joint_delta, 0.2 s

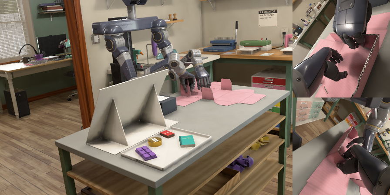R joints -6 36 -11 81 43 -100 -73, 478 4 893, 13 3 -99, -19 98 0, 0, tips 18 40 124, 22 52 126, 5 51 125, -12 47 121, -28 49 109. L joints 21 23 -33 101 22 -83 -11, 503 110 881, 0 0 -100, -87 49 0, 40, tips 15 -20 125, 21 -75 126, 4 -75 125, -13 -76 122, -28 -78 110. Torso joints 587. Base. Camera 1661 -1440 1385, -71 65 -27, 69 72 -9

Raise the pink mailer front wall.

R500492498504496505496500t500530485i497479490m500493496r501496498l500500500 L477522496592443404628524t500515500i500487500m500486500r500487500l500487499 B500500500
